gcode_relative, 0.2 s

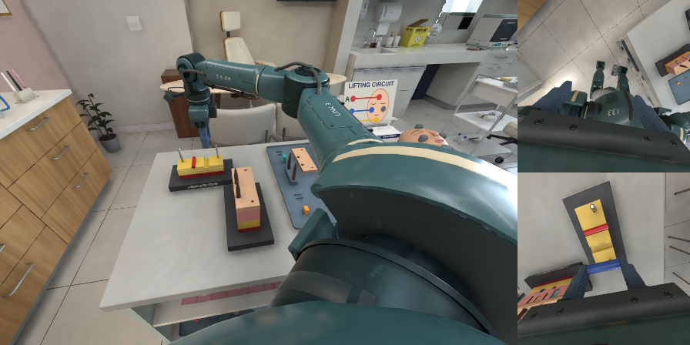R 565 -411 1034, 0 0 -100, 70 -71 0, 55. L 257 131 1387, 0 0 -100, 0 -100 0, 110. Base. Head -52 40. Camera 82 -67 1372, 47 -60 -64, -79 -62 0

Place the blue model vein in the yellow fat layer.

T1 G91 G1 X5.3 Y5.9 Z-4.7 A0.1 B0.1 C2.4 S42.1
